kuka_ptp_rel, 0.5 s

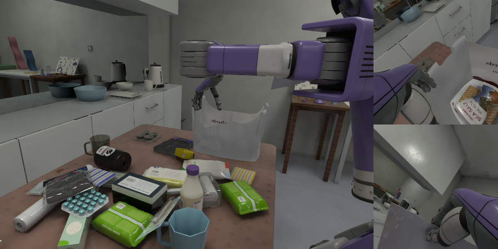R joints 62 92 -39 129 3 -28 89, 539 -300 404, 76 13 -64, 63 11 77, 0, tips 18 36 125, 21 52 126, 4 48 126, -12 46 121. L joints 112 55 -90 111 61 -79 86, 532 208 229, -9 -17 -98, -90 -41 15, 89, tips 15 5 124, 21 -99 125, 4 -99 125, -12 -99 121. Torso joints 445. Base. Camera -292 747 465, 84 -44 -31, -45 -89 4

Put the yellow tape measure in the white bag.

R: PTP_REL {A1 -0.03, A2 -0.19, A3 -0.02, A4 -0.20, A5 0.07, A6 0.08, A7 -0.19}
L: PTP_REL {A1 -4.08, A2 19.25, A3 -2.14, A4 2.29, A5 4.79, A6 18.96, A7 -20.64}
L: GRIP(88.7)
